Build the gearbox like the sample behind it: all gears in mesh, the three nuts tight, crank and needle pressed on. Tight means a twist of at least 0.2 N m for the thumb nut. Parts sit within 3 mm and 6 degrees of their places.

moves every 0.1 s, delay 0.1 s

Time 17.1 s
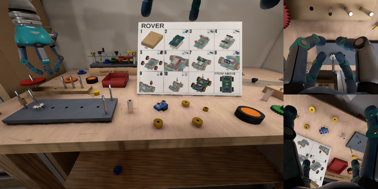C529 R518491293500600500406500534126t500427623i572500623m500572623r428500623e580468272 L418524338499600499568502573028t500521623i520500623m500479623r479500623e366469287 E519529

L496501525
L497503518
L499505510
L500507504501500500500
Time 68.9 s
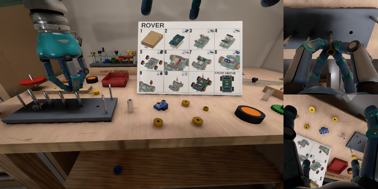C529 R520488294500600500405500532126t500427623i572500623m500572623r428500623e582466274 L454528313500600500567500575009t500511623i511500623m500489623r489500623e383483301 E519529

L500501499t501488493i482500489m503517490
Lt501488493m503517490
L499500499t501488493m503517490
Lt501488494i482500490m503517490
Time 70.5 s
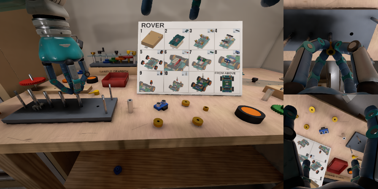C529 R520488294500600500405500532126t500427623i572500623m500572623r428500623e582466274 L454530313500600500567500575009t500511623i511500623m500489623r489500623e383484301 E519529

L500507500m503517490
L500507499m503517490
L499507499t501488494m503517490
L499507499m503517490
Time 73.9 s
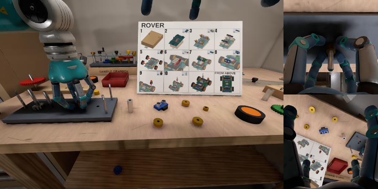C529 R520488294500600500405500532126t500427623i572500623m500572623r428500623e582466274 L454541313500600500567500575030t500522623i522500623m500479623r479500623e383489299 E519529

L501486499
L501479499
L500475500
L499475500
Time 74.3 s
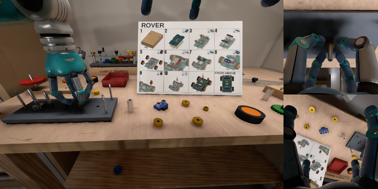C529 R520488294500600500405500532126t500427623i572500623m500572623r428500623e582466274 L454536313500600500567500575030t500522623i522500623m500479623r479500623e383487300 E519529

L499475500
L499478500
L500483500
L500489499
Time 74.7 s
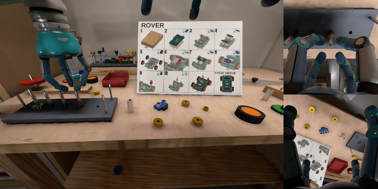C529 R520488294500600500405500532126t500427623i572500623m500572623r428500623e582465274 L454526313500600500567500575030t500522623i522500623m500479623r479500623e383482301 E519529

hold
hold
hold
L497498499
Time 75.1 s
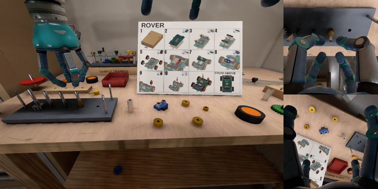C529 R520488294500600500405500532126t500427623i572500623m500572623r428500623e582466274 L454523313500600500567500575030t500522623i522500623m500479623r479500623e383481301 E519529

L493497499
L485495499
L477493499
L471492499
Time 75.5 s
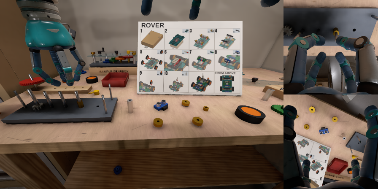C529 R520488294500600500405500532126t500427623i572500623m500572623r428500623e582466274 L449522313500600500567500575030t500522623i522500623m500479623r479500623e380479299 E519529

L467492499
L465494498
L465496498
L465497498
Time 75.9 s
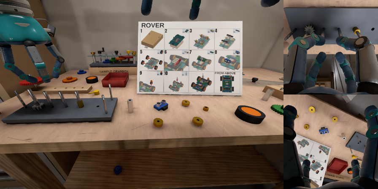C529 R520488294500600500405500532126t500427623i572500623m500572623r428500623e582466274 L435520313500600500567500575030t500522623i522500623m500479623r479500623e369468287 E519529

L465498498
L465499497
L464499497
L463498496e508453469
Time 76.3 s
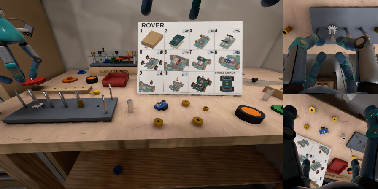C529 R520488294500600500405500532126t500427623i572500623m500572623r428500623e582466274 L420520312500600500567500574030t500522623i522500623m500479623r479500623e364450271 E519529

L462497496e510461472
L462497497
L463499497
L467500497
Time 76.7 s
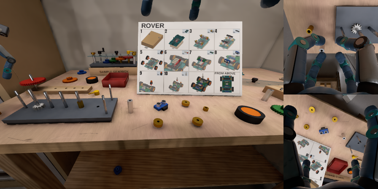C529 R520489294500600500405500532126t500427623i572500623m500572623r428500623e582466274 L403520310500600500567500575030t500522623i522500623m500479623r479500623e368432259 E519529

L471502497
L477508498
L485514498500500501500
L492518498
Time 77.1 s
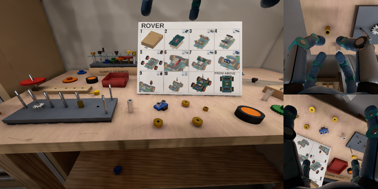C529 R520489294500600500405500532126t500427623i572500623m500572623r428500623e582466274 L392523309500600500567500575030t500522623i522500623m500479623r479500623e370428254 E519529

L496519499
L499517499
L501514499
L502509498
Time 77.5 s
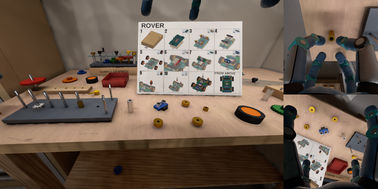C529 R520489294500600500405500532126t500427623i572500623m500572623r428500623e582466274 L390532309500600500567500575030t500522623i522500623m500479623r479500623e368431258 E519529

L501505499
hold
hold
hold
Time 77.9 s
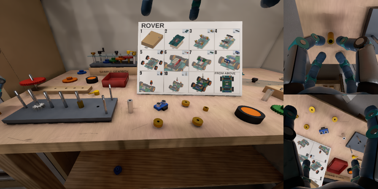C529 R520489294500600500405500532126t500427623i572500623m500572623r428500623e582466274 L391534309500600500567500575030t500522623i522500623m500479623r479500623e368433259 E519529

L500499499
L500501499
L501505500
L501507500
L501508500
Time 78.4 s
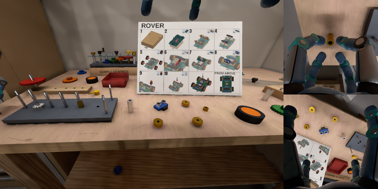C529 R520489294500600500405500532126t500427623i572500623m500572623r428500623e582466274 L391536309500600500567500575030t500522623i522500623m500479623r479500623e367434260 E519529

L500509500
L499509500
L499509499
L499506499
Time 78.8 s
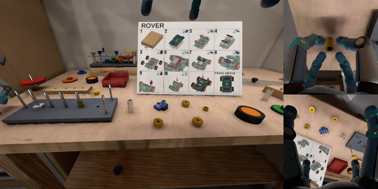C529 R520489294500600500405500532126t500427623i572500623m500572623r428500623e582466274 L391541309500600500567500574030t500522623i522500623m500479623r479500623e366438262 E519529

L499502499
L500500499
L500499499
hold
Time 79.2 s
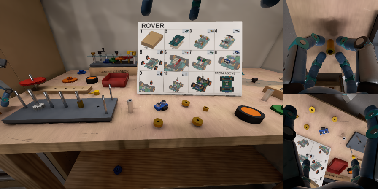C529 R520489294500600500405500532126t500427623i572500623m500572623r428500623e582466274 L391543309500600500567500575030t500522623i522500623m500479623r479500623e366439263 E519529

hold
Lt500495500i495500500m500505500r505500500
hold
Lt500495500i495500500m500505500r505500500
Lt500495500i494500500m500506500r505500500
Lt500495500i495500500m500505500r505500500
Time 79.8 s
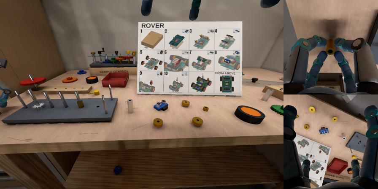C529 R520489294500600500405500532126t500427623i572500623m500572623r428500623e582466274 L391542309500600500567500575021t500517623i518500623m500483623r483500623e366439263 E519529

Lt500495500i494500500m500506500r505500500
Lt500495500i494500500m500506500r505500500
Lt500500499i494500500m500501500r501500500
Lt500496498i495500497m500507496r506500497
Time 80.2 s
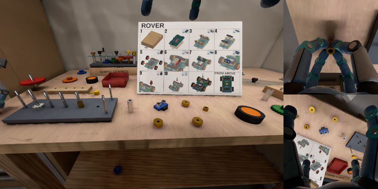C529 R520489294500600500405500532126t500427623i572500623m500572623r428500623e582466274 L391542309500600500567500575012t500512624i512500624m500487625r487500624e366439263 E519529

Lt500492495i489500493m500513492r512500493
Lt500489495i486500491m500516491r516500491
Lt500490495
Lt500490495i486500492
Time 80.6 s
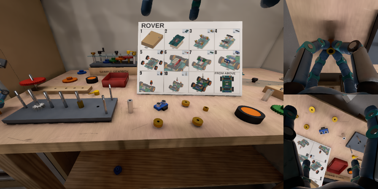C529 R520489294500600500405500532126t500427623i572500623m500572623r428500623e582466274 L391542309500600500567500575009t500511623i511500623m500489623r488500623e366439263 E519529

hold
L500497499t500490494i485500491m500516491
L500495499r515500491
L500493500r516500491
L500490500t500489494
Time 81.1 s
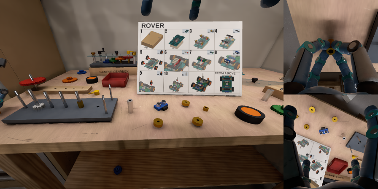C529 R520489294500600500405500532126t500427623i572500623m500572623r428500623e582466274 L391542309500600500567500574009t500511623i511500623m500489623r488500623e366438263 E519529

L500487499
L501482499
L501476499
L501470500
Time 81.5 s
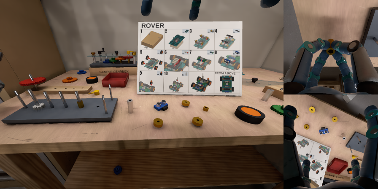C529 R520489294500600500405500532126t500427623i572500623m500572623r428500623e582466274 L391536309500600500567500575009t500511623i511500623m500489623r488500623e367435261 E519529

L502468499
L506469500500501500500
L511473501
L517478504500502500500
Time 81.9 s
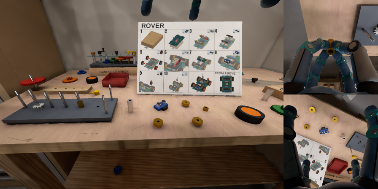C529 R520489294500600500405500532126t500427623i572500623m500572623r428500623e582466274 L393523309499600500567500574009t500511623i511500623m500489623r488500623e370428255 E519529

L522485506500504500500
L528491507500505499500
L532495508500505499500
L534497508500505500500
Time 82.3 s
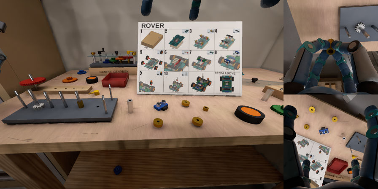C529 R520489294500600500405500532126t500427623i572500623m500572623r428500623e582466274 L404518312500600500572500570009t500511623i511500623m500489623r488500623e369429257 E519529

L534497507500505500500
L534496506500505500500
L535496505500505500500
L536496505500505500500
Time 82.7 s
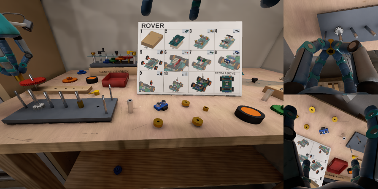C529 R520489294500600500405500532126t500427623i572500623m500572623r428500623e582466274 L419517315500600500577500564009t500511623i511500623m500489623r488500623e365445268 E519529

L536496503500505500500e508547537
L534497501500505500500
R500498499 L534499499500506500500
L533501498500506500500
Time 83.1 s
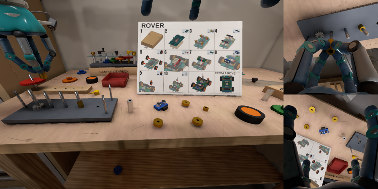C529 R520489294500600500405500532126t500427623i572500623m500572623r428500623e582466274 L434516317500600500581500558009t500511623i511500623m500489623r488500623e368466284 E519529

L533502496500505500500
L535502494500505499500
L536502494500505499500
L535502494500505500500e530507525
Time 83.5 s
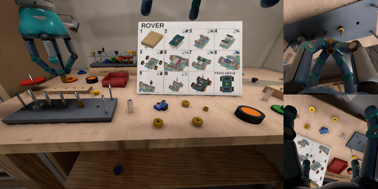C529 R520489294500600500405500532126t500427623i572500623m500572623r428500623e582466274 L449518315500600500586500551009t500511623i511500623m500489623r488500623e378477297 E519529

L533503495500504500500i484501490m499517490e529502522
L529506496500504500500
L524509496500503500500
L516511497501502499500
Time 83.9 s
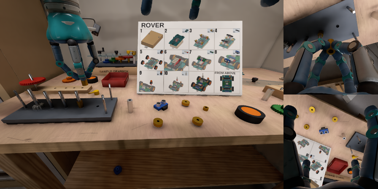C529 R520488294500600500405500532126t500427623i572500623m500572623r428500623e582465274 L463520314499600500589501546009t500511623i510500623m500489623r488500623e391480307 E519529

L509515499i485501491m499516491r516501491
L503517500500501500500
L501516499i485501491m499516491r516501491
L501514499i485501491m499516491r516501491
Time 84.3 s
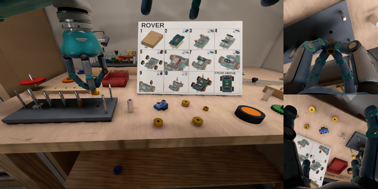C529 R520488294500600500405500532126t500427623i572500623m500572623r428500623e582465274 L466528314500600500590500544009t500511623i510500623m500489623r488500623e395485309 E519529

L501511499i485501491m499516491r516501491
L500509499i485501491m499516491r516501491
L499507499i485501491m499516491r516501491
L499506499i485501491m499516491r516501491
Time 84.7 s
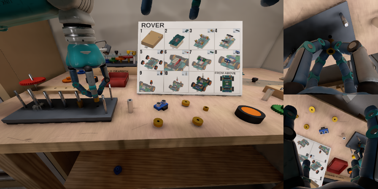C529 R520488294500600500405500532126t500427623i572500623m500572623r428500623e582465274 L467533314500600500590500544009t500511623i510500623m500489623r488500623e395488308 E519529

L500504499i485501491m499516491r516501491
L500503499i485501491m499516491r516501491
Li485501491m499516491r516501491
Li485501491m499516491r516501491
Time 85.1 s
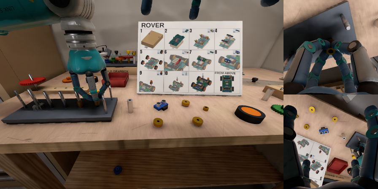C529 R520488294500600500405500532126t500427623i572500623m500572623r428500623e582465274 L467536314500600500590500544009t500511623i510500623m500489623r488500623e395490308 E519529

Li485501491m498516491r516501491
Li485501491m498516491r516501491
Li485501491m498516491r516501491
Li485501491m498516491r516501491
L500499500i485501491m498516491r516501491
Li485501491m498516491r516501491
L500500499i485501491m498516491r516501491
L499500499i485501491m498516491r516501491
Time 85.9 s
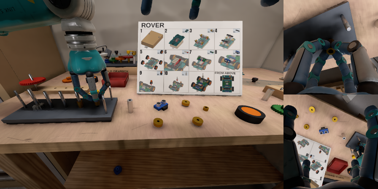C529 R520488294500600500405500532126t500427623i572500623m500572623r428500623e582465274 L467536314500600500590500544009t500511623i510500623m500489623r488500623e395490308 E519529

L499500500i485501491m498516491r516501491
L499500500i485501491m498516491r516501491
L499501500i485501491m498516491r516501491
L499501500i485501491m498516491r516501491
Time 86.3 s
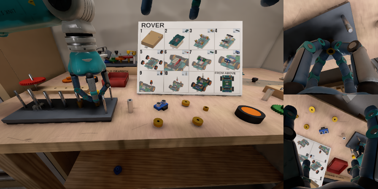C529 R520488294500600500405500532126t500427623i572500623m500572623r428500623e582465274 L466537314500600500590500544009t500511623i510500623m500489623r488500623e395490308 E519529

L499501500i485501491m498516491r516501491
L500500500i485501491m498516491r516501491
Li485501491m498516491r516501491
L500499499i485501491m498516491r516501491
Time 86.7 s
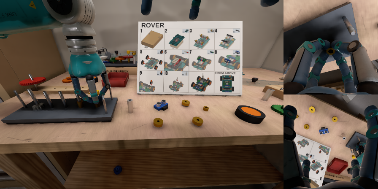C529 R520488294500600500405500532126t500427623i572500623m500572623r428500623e582465274 L466538314500600500590500544009t500511623i510500623m500489623r488500623e394491307 E519529

L500499499i485501491m498516491r516501491
Li485501491m498516491r516501491
Li485501491m498516491r516501491
Li485501491m498516491r516501491
Li485501491m498516491r516501491
Lt500495497i492501496m499509496r508501496
Lt500499500i499500500m500501500r501500500
Lt500502500i501500500m500499500r499500500
Lt500503500i502500500m500497500r497500500
Lt500504499i503500499m500496499r496500499
Lt500505500i505500500m500495500r495500500
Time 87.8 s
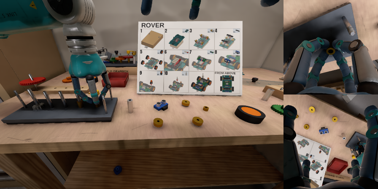C529 R520488294500600500405500532126t500427623i572500623m500572623r428500623e582465274 L466538314500600500590500544014t500514623i513500623m500486624r486500623e395491307 E519529

Li505500500m500496500
hold
hold
hold
hold
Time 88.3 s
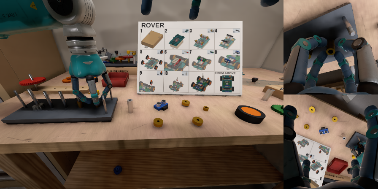C529 R520488294500600500405500532126t500427623i572500623m500572623r428500623e582465274 L466538314500600500590500544023t500518623i518500623m500482623r482500623e395491307 E519529

L500496499
L500490499
L500483498
L500479498
L500478498
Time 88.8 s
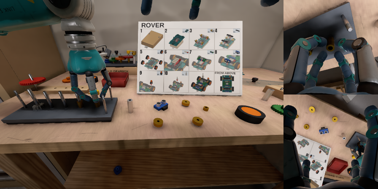C529 R520488294500600500405500532126t500427623i572500623m500572623r428500623e582465274 L467535314500600500590500544023t500518623i518500623m500482623r482500623e395489308 E519529

L500478499
L499479500
L499482500
L499488500
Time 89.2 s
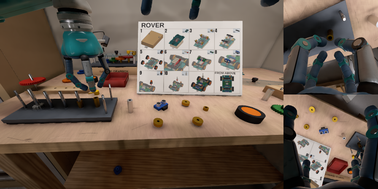C529 R520488294500600500405500532126t500427623i572500623m500572623r428500623e582465274 L466526314500600500590500544023t500518623i518500623m500482623r482500623e395485309 E519529

L499493499
hold
hold
hold
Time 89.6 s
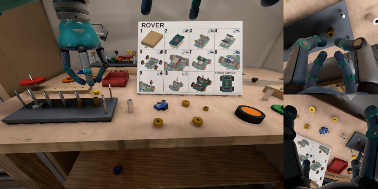C529 R520488294500600500405500532126t500427623i572500623m500572623r428500623e582465274 L466523314500600500590500544023t500518623i518500623m500482623r482500623e395483309 E519529

L498498499t500505500i505500500m500495500r495500500
L495498498500499500500
L488496496500497500500i504500500m500496500
L481494494500496500500
L474493493500495500500
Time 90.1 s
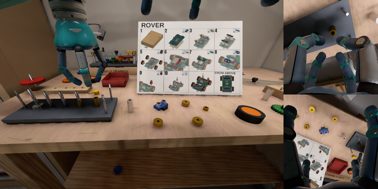C529 R520488294500600500405500532126t500427623i572500623m500572623r428500623e582465274 L464523313500600500589500546031t500523623i522500623m500478623r478500623e393482308 E519529

L469493492500494500500
L466494491500493500500
L466495490500494500500
L467496491500495500500
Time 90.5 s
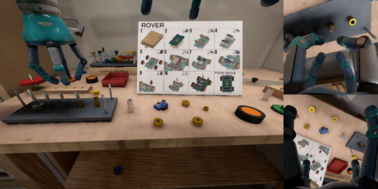C529 R520488294500600500405500532126t500427623i572500623m500572623r428500623e582465274 L451520310500600500584500554032t500523623i523500623m500477623r477500623e380476299 E519529

L467498492500495500500
L468499492500495500500
L468499491500495500500
L468499491500495500500
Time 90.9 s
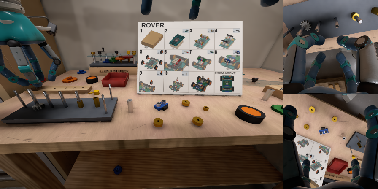C529 R520488294500600500405500532126t500427623i572500623m500572623r428500623e582465274 L437520306500600500580500560032t500523623i523500623m500477623r477500623e368464284 E519529

L468499491500495500500
L468498491500495500500
L467499490500495500500
L468499490500495500500e512459465
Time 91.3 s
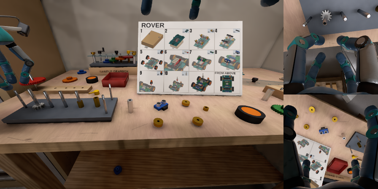C529 R520488294500600500405500532126t500427623i572500623m500572623r428500623e582465274 L423520302500600500575500566032t500523623i523500623m500477623r477500623e365442266 E519529

L469498490500495500500
L469499490500495500500
L470501490500496500500
L474503492500497500500
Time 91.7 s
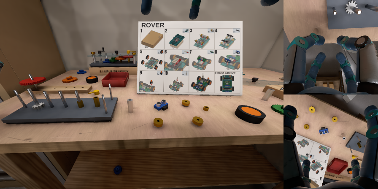C529 R520488294500600500405500532126t500427623i572500623m500572623r428500623e582465274 L409521298500600500570500571032t500523623i523500623m500477623r477500623e371426252 E519529

L480506495500497501500
L487511497
L493515499500499500500
L497515499
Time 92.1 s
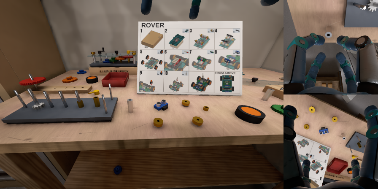C529 R520488294500600500405500532126t500427623i572500623m500572623r428500623e582465274 L400524296500600500567500574032t500523623i523500623m500477623r477500623e373423248 E519529

L500513499
L501508499
L500503500
L500500499
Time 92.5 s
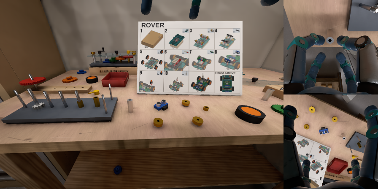C529 R520488294500600500405500532126t500427623i572500623m500572623r428500623e582465274 L400530295500600500567500574032t500523623i523500623m500477623r477500623e371426252 E519529

L500499499
hold
hold
L500499500
L500500500
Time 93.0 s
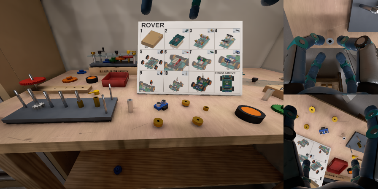C529 R520488294500600500405500532126t500427623i572500623m500572623r428500623e582465274 L400531295500600500567500574032t500523623i523500623m500477623r477500623e371426253 E519529

L500503499
L499505498
L499507498
L499508499
